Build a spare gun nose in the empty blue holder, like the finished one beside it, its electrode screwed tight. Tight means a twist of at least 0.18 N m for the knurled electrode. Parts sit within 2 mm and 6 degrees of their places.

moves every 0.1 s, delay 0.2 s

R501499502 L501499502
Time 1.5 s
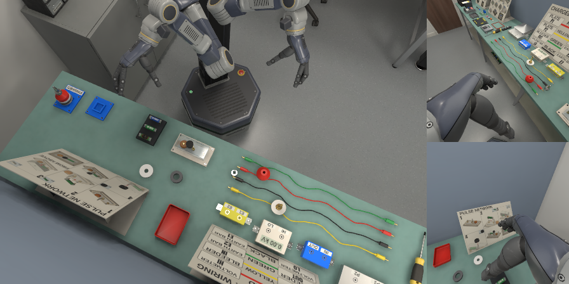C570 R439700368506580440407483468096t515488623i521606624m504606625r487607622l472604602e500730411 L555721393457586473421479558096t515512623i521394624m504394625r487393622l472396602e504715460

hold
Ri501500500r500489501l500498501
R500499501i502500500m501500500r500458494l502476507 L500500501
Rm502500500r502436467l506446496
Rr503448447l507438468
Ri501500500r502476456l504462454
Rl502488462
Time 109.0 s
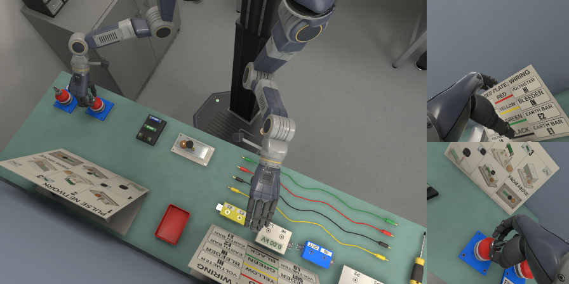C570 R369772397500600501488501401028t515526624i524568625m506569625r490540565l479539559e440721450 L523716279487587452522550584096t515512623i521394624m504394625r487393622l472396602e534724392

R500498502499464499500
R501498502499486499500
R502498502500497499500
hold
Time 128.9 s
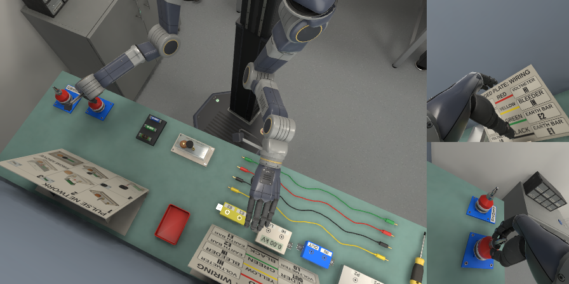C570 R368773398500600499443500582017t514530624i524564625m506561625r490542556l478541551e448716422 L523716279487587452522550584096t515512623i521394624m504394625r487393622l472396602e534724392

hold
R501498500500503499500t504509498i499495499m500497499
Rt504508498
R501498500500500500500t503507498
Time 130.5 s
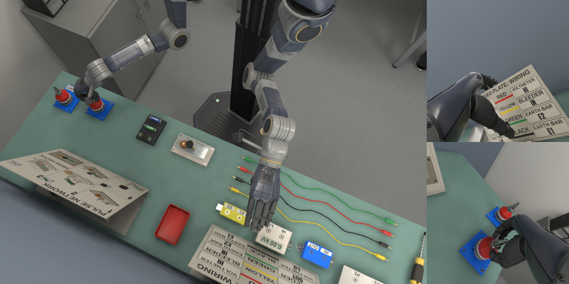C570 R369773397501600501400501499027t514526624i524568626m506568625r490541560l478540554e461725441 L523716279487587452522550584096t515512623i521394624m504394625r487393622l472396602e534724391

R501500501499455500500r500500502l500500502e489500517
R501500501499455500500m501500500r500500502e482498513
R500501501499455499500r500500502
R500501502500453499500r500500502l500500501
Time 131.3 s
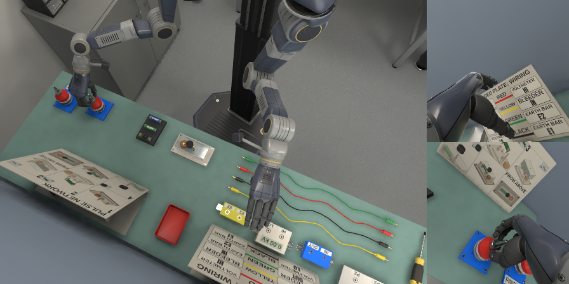C570 R368773397500600500469500405028t515525624i523568625m507568625r490541566l478540559e446723449 L523716279487587452522550584096t515512623i521394624m504394625r487393622l472396602e534724392

R501499501500500500500
Rt500505500i500496500m500496500
R500500500500499500500
R500500500500498500500m500496500
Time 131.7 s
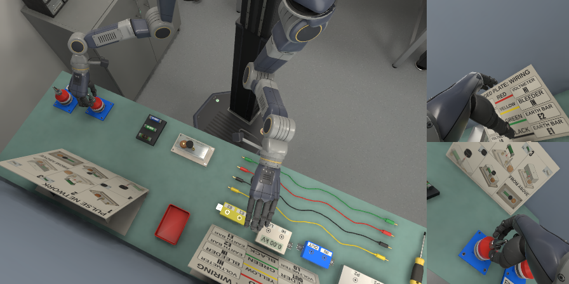C570 R369773397500600500470500405026t515526624i523568625m507568625r490540566l479539560e446723449 L523716280487587452522550584096t515512623i521394624m504394625r487393622l472396602e534724392

Rt500499500i500496500m500496500
Ri500496500m499500500
Rt500504499i500501500m499500500
R501500501500506500500t500510498i500499499m500498499r500500498l500501498
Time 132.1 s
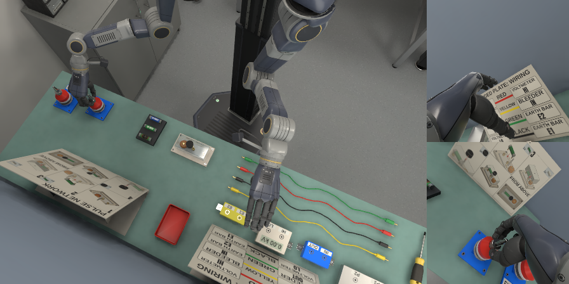C570 R368773397500600500472500404021t516527625i523563625m507563625r490540566l479539560e445722449 L523716279487587452522550584096t515512623i521394624m504394625r487393622l472396602e534724392

R501500501500525500500t500512497i500498499m500496499r500500497l501500497
R501499500500541500500t500507498i500498499m500497499
R502499500500546500500t501507498i499497499m500496498r500500497l501500497
R501499500500546501500t502509498m500495498r500500497e524504495
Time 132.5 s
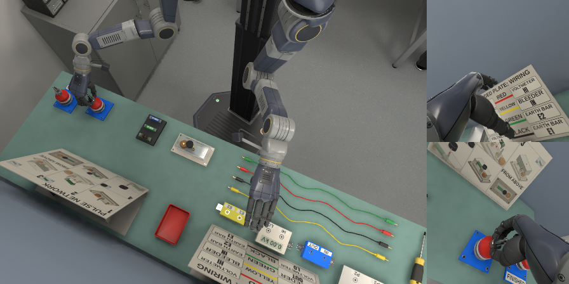C570 R368773397501600500442501419019t515530624i524563625m506564625r490540564l479539557e453724449 L523716280487587452522550584096t515512623i521394624m504394625r487393622l472396602e534724392

R500498500500545501500t502510497i499496499l500500498e518502488
R500498500500545501500t502512497m500494498r500500497l500500498e511500482
R500499500501546500500l500500498
R501499500501547500500r500501497l500501498e494496476
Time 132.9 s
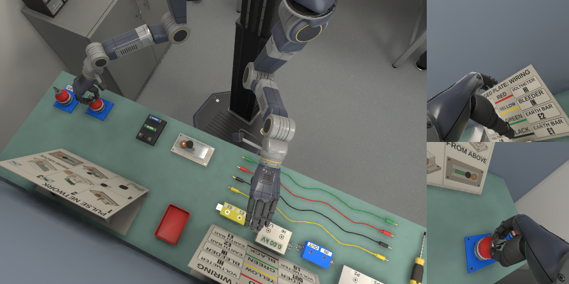C570 R368773398501600500404500474018t515530624i523563625m506564625r490540561l479539555e461726445 L523716279487587452522550584096t515512623i521394624m504394625r487393622l472396602e534724392

R500498501501548501500l500501498
R500498500501549500500
R500499500500550500500t502511497i499495499m499493498r500501498l500501499
R501499500500550500500
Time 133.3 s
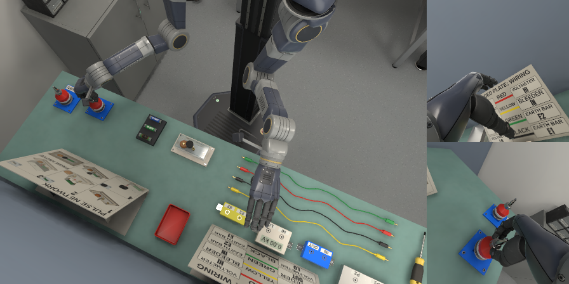C570 R368773397500600500410500543018t515531624i524563625m507564625r490541558l479540552e457723434 L523716279487587452522550584096t515512623i521394624m504394625r487393622l472396602e534724391

R501498500501549500500
R501499501501549499500r499501499l500501499
R501498501500535499500
R501498501500515499500
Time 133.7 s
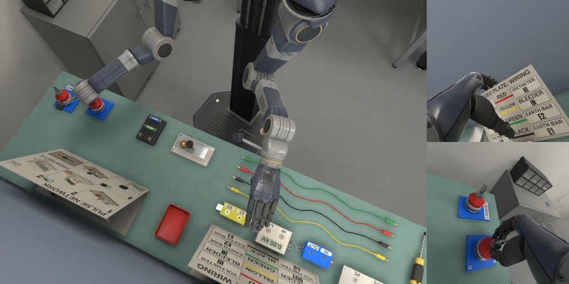C570 R368773397499600500462500593018t515530624i523563625m506564625r490542556l478541551e444712417 L523716279487587452522550584096t515512623i521394624m504394625r487393622l472396602e534724392

hold
hold
hold
hold
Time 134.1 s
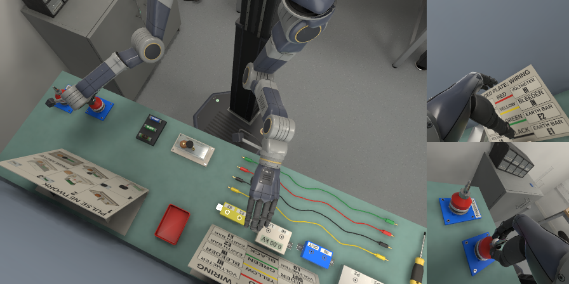C570 R368773397500600500475500597018t515530624i523563625m506564625r490542556l478542551e440709414 L523716279487587452522550584096t515512623i521394624m504394625r487393622l472396602e534724392

R501498500
hold
R501498501
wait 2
R501498501500501500500t502510498i500496499r500501500
R501498501500499500500t501505499i500498500m500497499
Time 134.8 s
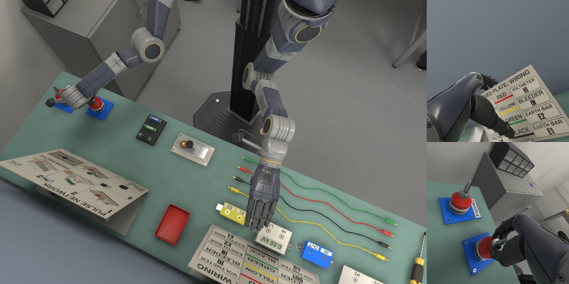C570 R368773397500600500475500597018t515530624i523563625m506564625r490542556l478542551e440709414 L523716279487587452522550584096t515512623i521394624m504394625r487393622l472396602e534724392

R501498501500482500500t500499500i500501500m500501500r500499500
R501498500500464500500t500498500i500502500m500502500r500499500
R502498501500455500500t499497500i500503500m500503500
R502499501499454500500i500503500m500503500
R502500501499454500500
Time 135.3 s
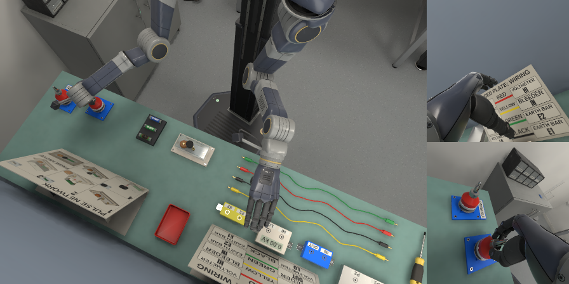C570 R368773397501600500443500582022t516528624i524564625m506565625r490542556l478542551e450718424 L523716279487587452522550584096t515512623i521394624m504394625r487393622l472396602e534724392

R501500501500454500500r500500501l500500501
R500500501500454500500t500499500i500501500r500500503l500498504
R500501501500454500500i500501500r500499503l500499503
R501500501499455500500i500501500r500499507l501498505
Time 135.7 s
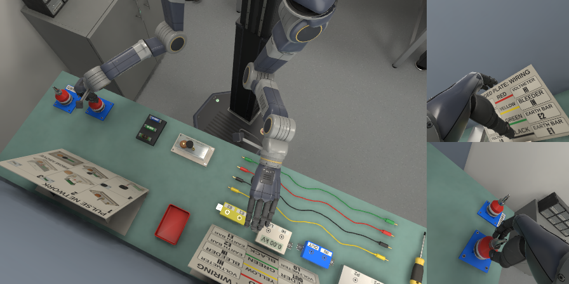C570 R369773397501600500403501526026t515527624i524567625m506568625r490542557l478542551e459724439 L523716280487587452522550584096t515512623i521394624m504394625r487393622l472396602e534724391

R501500501499456500500i500501500l501500503e500502516
R500500501499456500500l500500503e491500514
R500500501499457500500r500500502l500500502e484499512
R500500502499471500500r500500502
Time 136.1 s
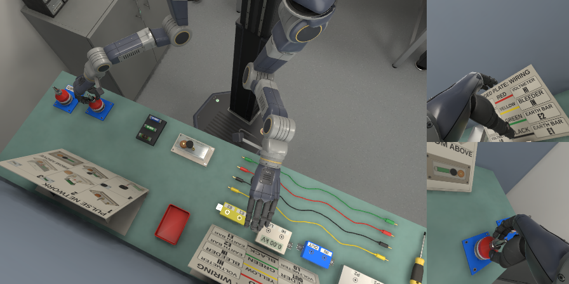C570 R369773397500600501408501460027t515526624i524568625m506568625r490540563l478540556e460726446 L523716279487587452522550584096t515512623i521394624m504394625r487393622l472396602e534724392

R500500502499488500500
Rl501500501
hold
hold
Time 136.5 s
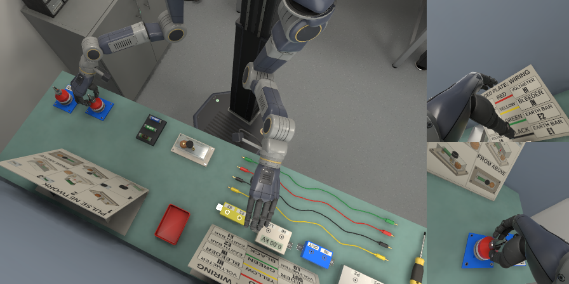C570 R368773397500600500428500431027t515526624i524568625m506568625r490540565l478540558e457725448 L523716280487587452522550584096t515512623i521394624m504394625r487393622l472396602e534724391

Rl500499501
hold
R501501502
hold
R501500501
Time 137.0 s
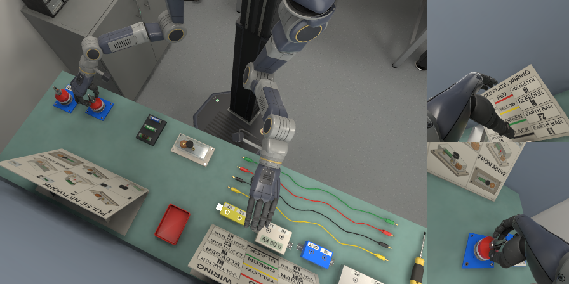C570 R368773397500600500428500431027t515526624i524568625m506568625r490540566l479539560e457725448 L523716279487587452522550584096t515512623i521394624m504394625r487393622l472396602e534724391

hold
hold
R501499501500499500500t500505500i500496500m500495500
hold
R501499500500499500500t500505500i500496500m500495500
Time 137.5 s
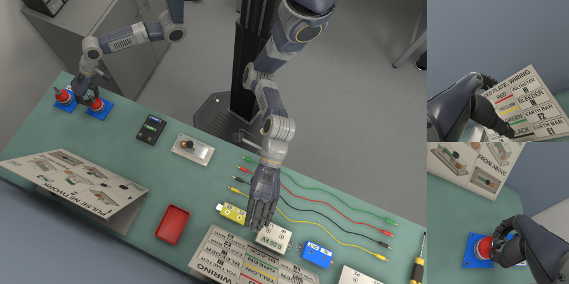C570 R369773398500600500428500431027t515526624i524568625m506568625r490540566l478539560e457725448 L523716279487587452522550584096t515512623i521394624m504394625r487393622l472396602e534724391

Rt500499500m500499500
Rt501511497i499496499m500495498r500500499l500500499
Rt502523492i499491497m500490495r500500497l501500497
Rt503531487i498486495m500486493
Rt503529488r500500497l501501497
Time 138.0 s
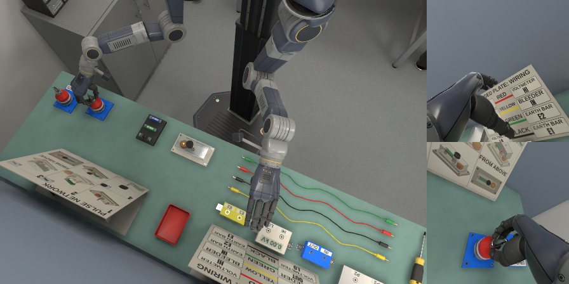C570 R369773398500600500429500430019t515530624i524564625m506563625r490540565l478539559e457725448 L523716279487587452522550584096t515512623i521394624m504394625r487393622l472396602e534724391

R501500501i498485495m499485494r500500497l501501497
R501500501500502500500
R501500501500515500500r500500497l500500498
R501500501500529500500i497486495r500501497l500500498
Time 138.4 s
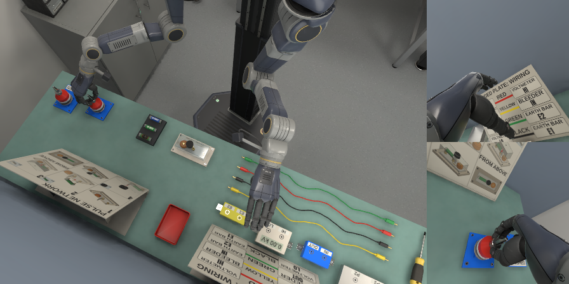C570 R369773398500600500428500430016t515532624i524564625m506563625r490540561l479540555e457725448 L523716279487587452522550584096t515512623i521394624m504394625r487393622l472396602e534724391

R501500500500535500500
R500500500500536500500
R500500501500536500500t505527489i497488496m500487494r500501498l500501498
R500500501500536500500
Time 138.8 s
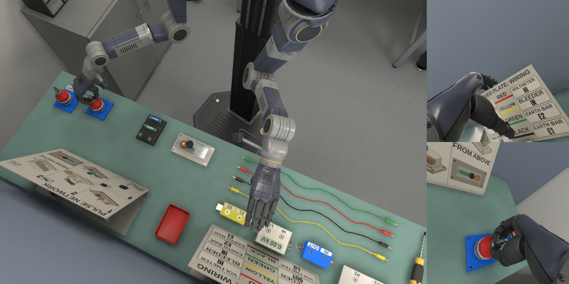C570 R369773398500600500409500459016t514532624i524563625m505563625r490541559l479540553e460726448 L523716279487587452522550584096t515512623i521394624m504394625r487393622l472396602e534724391

R500500501500536500500t505526490
R500500501500536500500r499501499l500501499
R500500501500532500500
R500500501500526499500t506526490
